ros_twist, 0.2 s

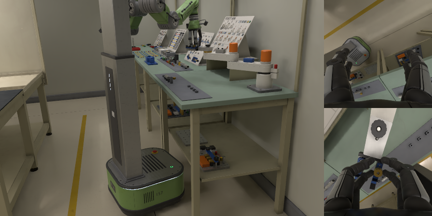R 402 -37 1017, 5 -6 -100, -82 -57 -1, 13, tips 18 -14 147, 18 15 146, -18 18 148, -18 -18 148. L 22 539 992, 0 0 -100, 68 73 0, 126, tips 18 74 147, 18 -74 147, -18 -74 147, -18 74 147. Base. Camera -643 -1604 1196, 42 85 -30, 89 -46 -4

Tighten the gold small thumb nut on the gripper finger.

right_twist: {linear: {x: -0.032, y: -0.012, z: 0.000}, angular: {x: -0.02, y: 0.02, z: -2.10}}
right_gripper: {position: 0.013}
right_thumb: {thumb_x: 0.000, thumb_y: 0.000, thumb_z: 0.000}
right_index: {index_x: 0.000, index_y: 0.000, index_z: 0.000}
right_middle: {middle_x: 0.000, middle_y: 0.000, middle_z: 0.000}
right_ring: {ring_x: 0.000, ring_y: 0.010, ring_z: -0.007}
left_twist: {linear: {x: 0.000, y: 0.000, z: 0.000}, angular: {x: 0.00, y: 0.00, z: 0.00}}
left_gripper: {position: 0.126}
left_thumb: {thumb_x: 0.000, thumb_y: 0.000, thumb_z: 0.000}
left_index: {index_x: 0.000, index_y: 0.000, index_z: 0.000}
left_middle: {middle_x: 0.000, middle_y: 0.000, middle_z: 0.000}
left_ring: {ring_x: 0.000, ring_y: 0.000, ring_z: 0.000}
cmd_vel: {linear: {x: 0.000, y: 0.000}, angular: {z: 0.00}}
